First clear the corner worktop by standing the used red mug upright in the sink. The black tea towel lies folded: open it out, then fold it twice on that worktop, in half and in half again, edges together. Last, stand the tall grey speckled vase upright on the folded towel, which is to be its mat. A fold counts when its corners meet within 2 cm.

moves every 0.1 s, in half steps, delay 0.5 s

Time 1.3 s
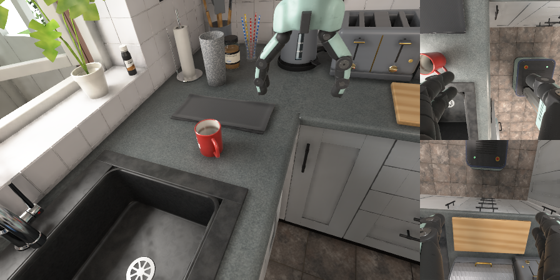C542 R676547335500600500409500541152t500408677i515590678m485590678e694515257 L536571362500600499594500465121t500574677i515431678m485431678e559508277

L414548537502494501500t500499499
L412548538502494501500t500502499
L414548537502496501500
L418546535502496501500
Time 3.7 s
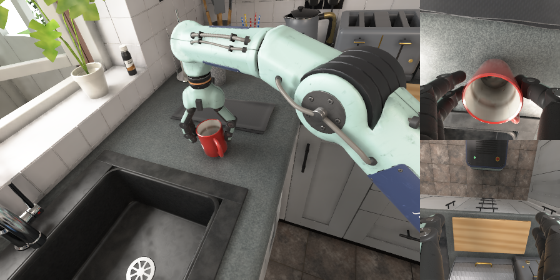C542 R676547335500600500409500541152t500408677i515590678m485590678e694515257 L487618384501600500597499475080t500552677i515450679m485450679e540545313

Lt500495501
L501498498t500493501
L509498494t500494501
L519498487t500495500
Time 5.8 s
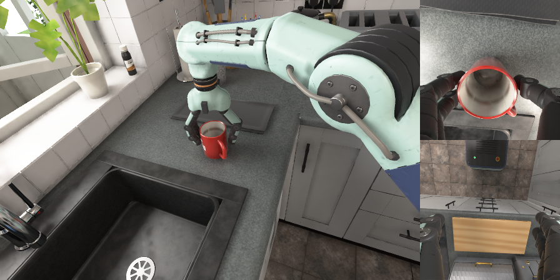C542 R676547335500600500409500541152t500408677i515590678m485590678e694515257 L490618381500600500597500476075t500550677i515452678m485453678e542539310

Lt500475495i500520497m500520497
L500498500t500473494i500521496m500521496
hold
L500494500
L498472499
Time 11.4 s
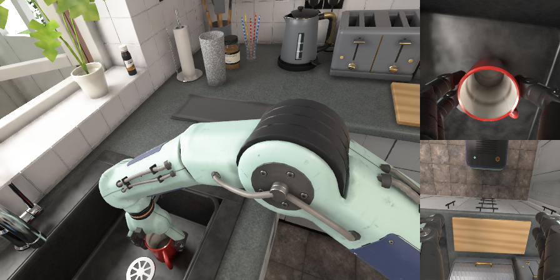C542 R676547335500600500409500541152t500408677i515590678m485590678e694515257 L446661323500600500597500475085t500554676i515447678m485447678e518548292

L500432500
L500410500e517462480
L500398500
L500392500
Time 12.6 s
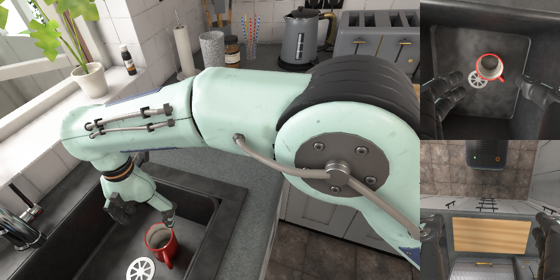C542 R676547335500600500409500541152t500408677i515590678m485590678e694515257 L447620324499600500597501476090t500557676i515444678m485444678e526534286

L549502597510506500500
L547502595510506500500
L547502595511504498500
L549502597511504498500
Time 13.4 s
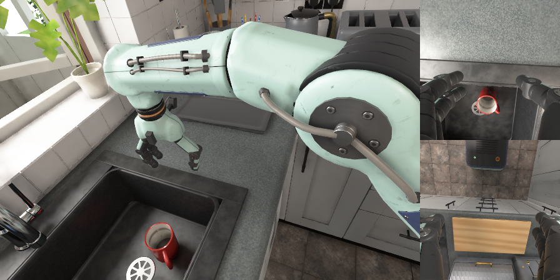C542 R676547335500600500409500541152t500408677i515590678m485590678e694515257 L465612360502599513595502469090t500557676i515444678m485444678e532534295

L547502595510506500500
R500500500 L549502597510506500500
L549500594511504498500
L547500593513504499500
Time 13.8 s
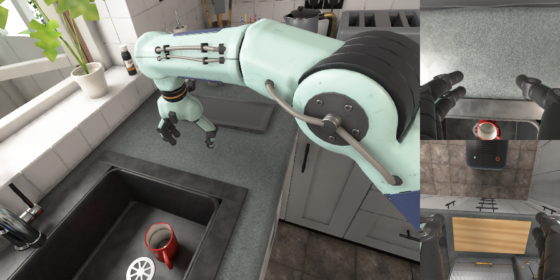C542 R676547335500600500409500541152t500408677i515590678m485590678e694515257 L476613380503598520594504466090t500557676i515444678m485444678e535537302

L542502582510504500500
L534500566507504500500
L521500542
L509500519504502501500
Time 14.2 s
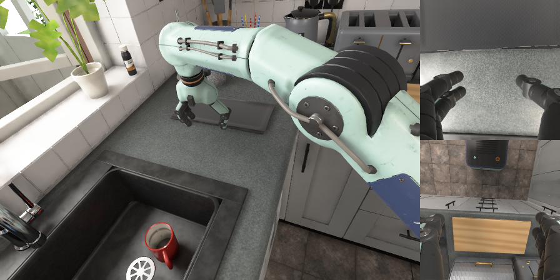C542 R676547335500600500409500541152t500408677i515590678m485590678e694515257 L486613400505596526593506463090t500557676i515444678m485444678e537546312

hold
hold
hold
L501520506500500497500
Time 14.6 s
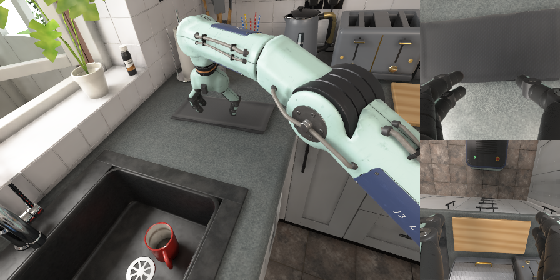C542 R676547335500600500409500541152t500408677i515590678m485590678e694515257 L494613414505595530592507461090t500557676i515444678m485444678e539555320

L503540507
L503554507498500496500
L501550506
L500542503
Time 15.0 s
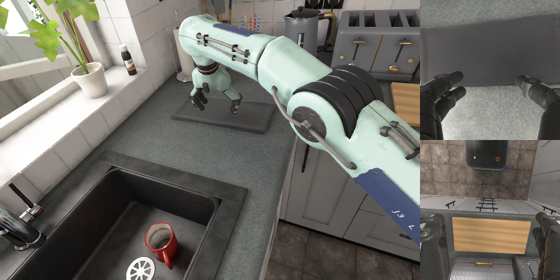C542 R676547335500600500409500541152t500408677i515590678m485590678e694515257 L494613415505595532592508461090t500557676i515444678m485444678e539554319

L502530501500498500500
L500514500
hold
Lm500501500
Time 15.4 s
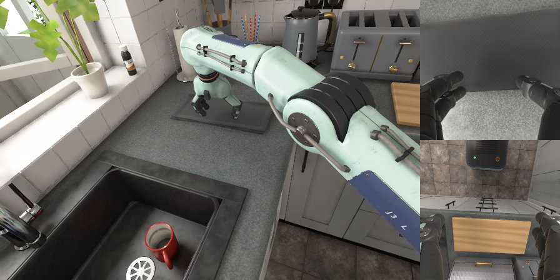C542 R676547335500600500409500541152t500408677i515590678m485590678e694515257 L494623416508595530592505460090t500557676i515444678m485444678e538559321

hold
Lt500500501
L497506488
L493504465m500501501
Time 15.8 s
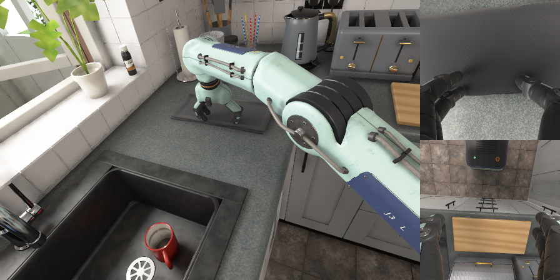C542 R676547335500600500409500541152t500408677i515590678m485590678e694515257 L494626417507595531592505461090t500557676i515444678m485444678e538559321

L489504443e489432450
L487506432
L487506429
L487506429t500501500
L486506426m500501500
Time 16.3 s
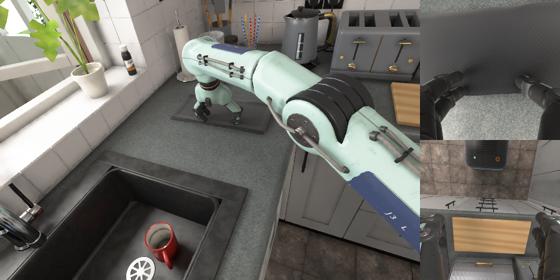C542 R676547335500600500409500541152t500408677i515590678m485590678e694515257 L494626414508595531592505461090t500557677i515444678m485444678e538555319

L486506426
L486506426
L487506429
L487506429
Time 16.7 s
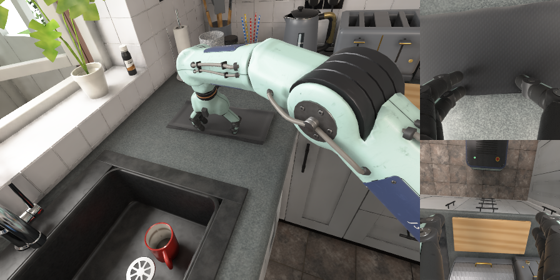C542 R676547335500600500409500541152t500408677i515590678m485590678e694515257 L491626400507595531592506461090t500557677i515444678m485444678e536542307

L485506428
L487506429
L488506435
L492506453
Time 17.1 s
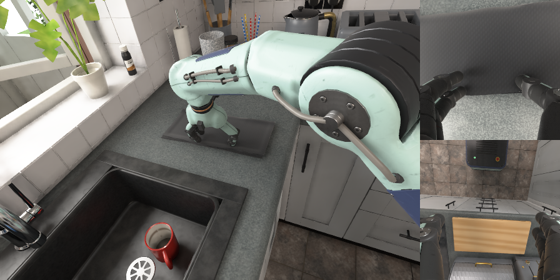C542 R676547335500600500409500541152t500408677i515590678m485590678e694515257 L489626386507595531592506461090t500557677i515444678m485445678e536533298

L496506475m500501499
hold
hold
hold
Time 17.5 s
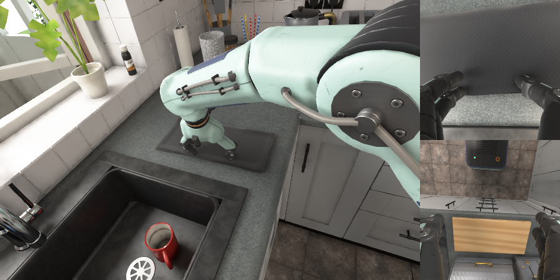C542 R676547335500600500409500541152t500408677i515590678m485590678e694515257 L486626372507595531592506461090t500557677i515444678m485445678e536527290

L503480495t500499499i500502500m500503500
L510458493499504502500t500495500i500506500m500506501
L520448492498516503500t500492500i500509500m500509501
L527456490497528505500t500490500i500511500m500510500
L526472491495534507500t500489500i500511500m500511500
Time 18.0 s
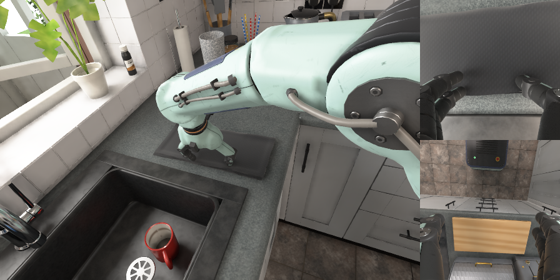C542 R676547335500600500409500541152t500408677i515590678m485590678e694515257 L486626369508595531592505461090t500557677i515444678m485445677e537526288

L526486491497536508500t500489500i500511500m500510500
L525496493495538507500t500495500i500505500m500505500
L523500492495538507500t500496500i500504500m500504500
L523502492495536507500t500493499i500505499m500506499
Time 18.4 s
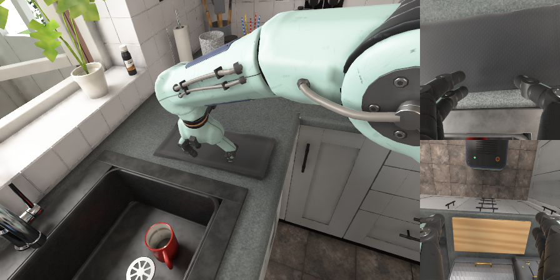C542 R676547335500600500409500541152t500408677i515590678m485590678e694515257 L489618368508595529589506455077t500551677i515451678m485452678e540522286

L523500492495536507500t500499500i500501500m500501500
L523498492495536507500t500497500i500503500m500503500
L523500492495536507500t500502500i500499500m500498500
L523500492495536507500t500501500i500499500m500499500
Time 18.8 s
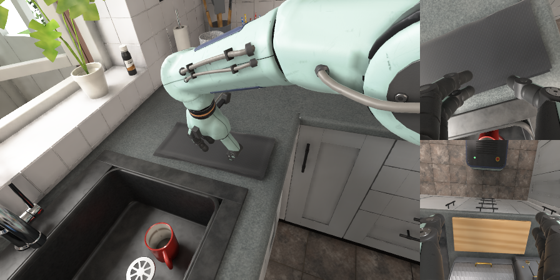C542 R676547335500600500409500541152t500408677i515590678m485590678e694515257 L494616366510596524573509433056t500540677i515461678m485462678e541520285

L525500493495536507500
L525500493497536508500
L523500492497536508500
L523500492494536508500
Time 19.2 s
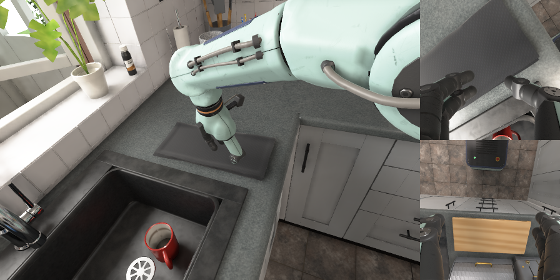C542 R676547335500600500409500541152t500408677i515590678m485590678e694515257 L498616364511598519553510416049t500537676i515465678m485465678e542519284

L523500492494538508500
L525500493495538507500
L523500492495536507500
L523500492495536507500
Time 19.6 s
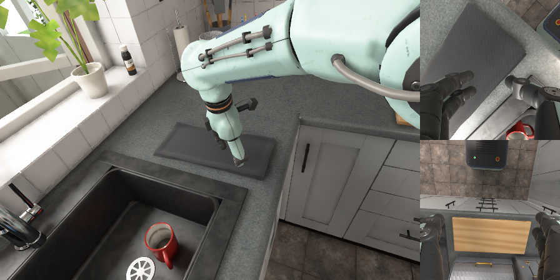C542 R676547335500600500409500541152t500408677i515590678m485590678e694515257 L503616362510599514528510404052t500538676i515463678m485464678e544518283

L523500492495536507500
L526500491495536507500
L524500490497536508500
L522500494497532508500
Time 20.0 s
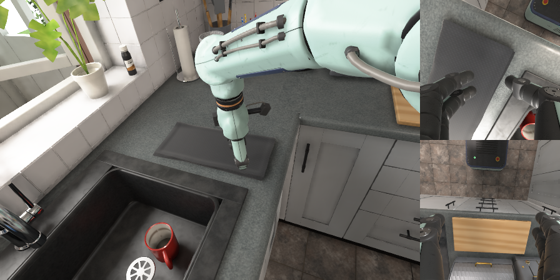C542 R676547335500600500409500541152t500408677i515590678m485590678e694515257 L508616360507599508500508400052t500538676i515463678m485464678e546516283

L516500494497526505500
L510502497498514503500
hold
L500500500500500500500
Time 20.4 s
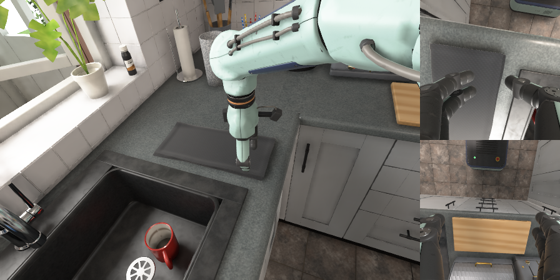C542 R676547335500600500409500541152t500408677i515590678m485590678e694515257 L513616358504600503474504404052t500538676i515463678m485464678e548515281

L500498500
hold
L503508500
L506524499
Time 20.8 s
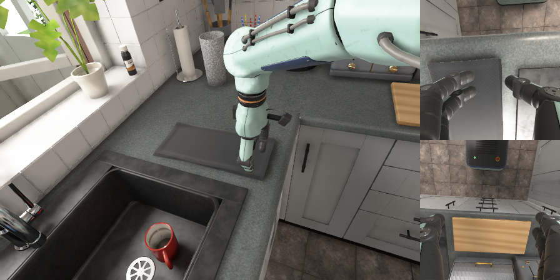C542 R676547335500600500409500541152t500408677i515590678m485590678e694515257 L516617357500600502459502409052t500538676i515463678m485464678e549514281

L506536499
L506540499500498500500
L506534499
L503526500
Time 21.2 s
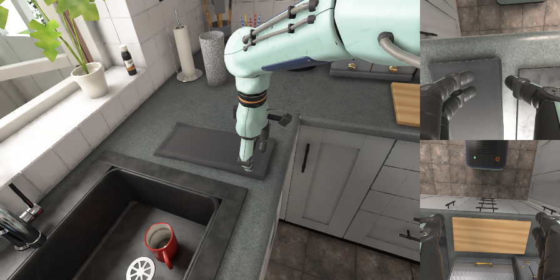C542 R676547335500600500409500541152t500408677i515590678m485590678e694515257 L516617357501600502459502409052t500538676i515463678m485464678e549514281

L500516500
hold
hold
L500502500
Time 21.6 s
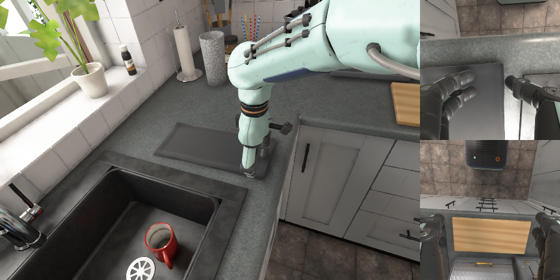C542 R676547335500600500409500541152t500408677i515590678m485590678e694515257 L517625357501600501460502408052t500538676i515463678m485464678e548516283

hold
Lt500499500i500501500m500501500
L502502501t500495500i500504500m500504500
L502502504
L503502507t500496500i500504500m500504500
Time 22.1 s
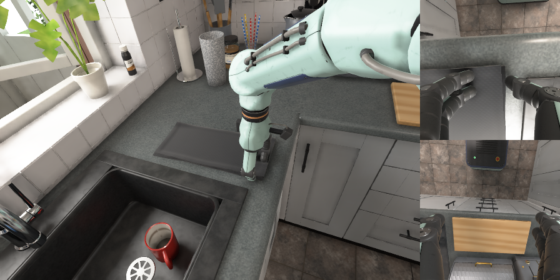C542 R676547335500600500409500541152t500408677i515590678m485590678e694515257 L517627357501600502460502408052t500538676i515463678m485464678e548516284

L503500507t500496500i500504500m500504500
L504500505t500496500i500504500m500504500
L504502505t500496500i500504500m500504500
L503500507496500502500t500496500m500504500
L503500507t500496501i500504501m500504501
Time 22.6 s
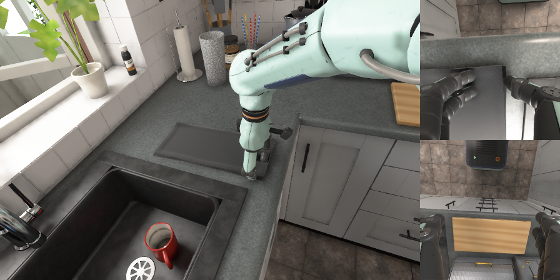C542 R676547335500600500409500541152t500408677i515590678m485590678e694515257 L517627358501600502460502408044t500533676i515466678m485467678e548516284

L503500507493500503500t500496501m500504501
L503500507493500503500t500495500i500504501m500504501
L504500508493500503500t500494499i500505500m500505500
L503502507t500494500i500505500m500506500e493508510
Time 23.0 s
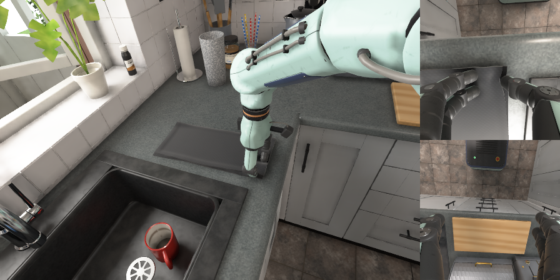C542 R676547335500600500409500541152t500408677i515590678m485590678e694515257 L518627359501600502460502408035t500529676i515471677m485471677e547517285

L503502507496500502500t500495500i500505500m500506500e493508507
L504502505t500495500i500505500m500505500
L504502505t500494500i500505500m500506500
L504502505t500494500i500504500m500505500
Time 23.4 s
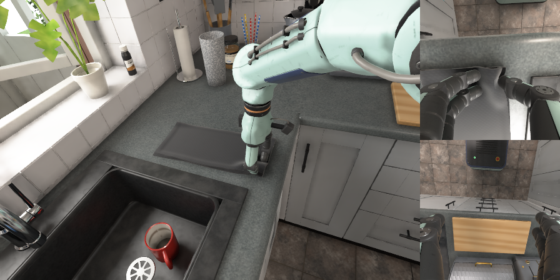C542 R676547335500600500409500541152t500408677i515590678m485590678e694515257 L519626361499600497460497408025t500524677i515476678m485476678e547518288

L504502505501500498500t500494500i500504500m500505500
L502500504504500498500t500494499i500504500m500506499
L500500503507500497500t500494499i500504500
L502500501508500496500t500493499i500505500m500506500
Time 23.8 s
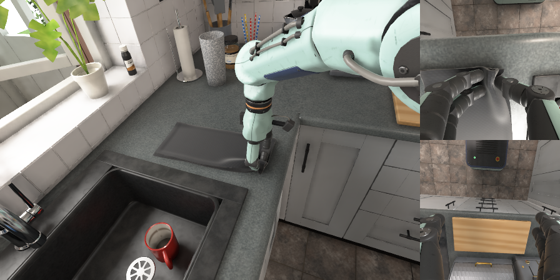C542 R676547335500600500409500541152t500408677i515590678m485590678e694515257 L519626362498600496460495408013t500517677i515482678m485483678e547519289

L502500501t500498499i500505500
L502498501t500499499i500506500m500507500
L502486501i500507499m500503498
L500472500i500507499
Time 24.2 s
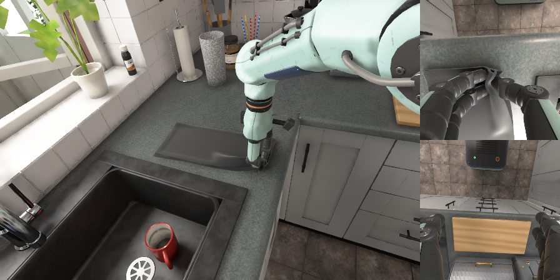C542 R676547335500600500409500541152t500408677i515590678m485590678e694515257 L520626363499600497460497408003t500512677i515486678m485487678e547519288

L500464500i500508499m500501499
L501466498t500493497i500505498m500506498
L500480500t500485494i500510495m500511496
L500492500t500478490i500515492m500516493
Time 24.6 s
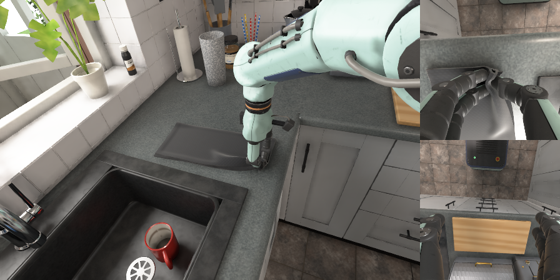C542 R676547335500600500409500541152t500408677i515590678m485590678e694515257 L520626363500600500460500408002t500514678i515489679m485490680e547518287

Lt500477489i500517492m500516493
Lm500516493
hold
L500508500
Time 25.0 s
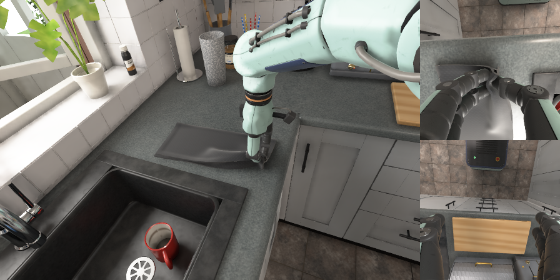C542 R676547335500600500409500541152t500408677i515590678m485590678e694515257 L520619363500600500460500408000t500514678i515491679m485491678e548517285

L500522500
L500532500
L500534500
L500526500
hold
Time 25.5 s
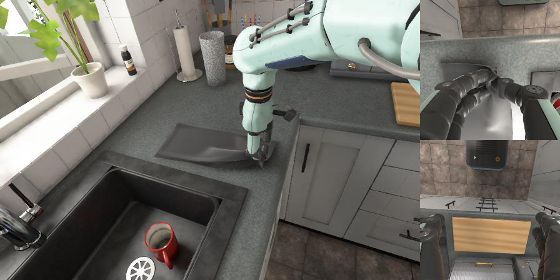C542 R676547335500600500409500541152t500408677i515590678m485590678e694515257 L520619363500600500460500408000t500512677i515491679m485492678e548517286

L500502500
hold
hold
L500502497499500502500t500483491i500512493m500512494
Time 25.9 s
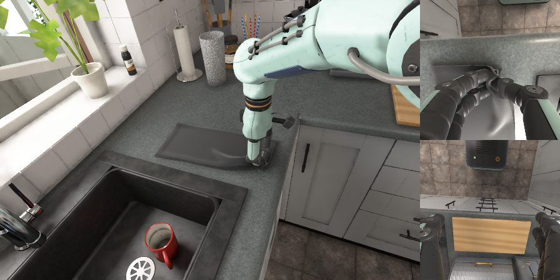C542 R676547335500600500409500541152t500408677i515590678m485590678e694515257 L520626363500600500460500408000t500512677i515491679m485492678e547518288

L498504496496500502500t500500496i500496497m500496498
L497504493t500519499i500479499m500478500
L497502493t500526500i500475500m500475501
L497500493t500524501i500473501m500472501
L499500494t500511500i500480500m500478500
L498500496503500500500i500486500m500484500
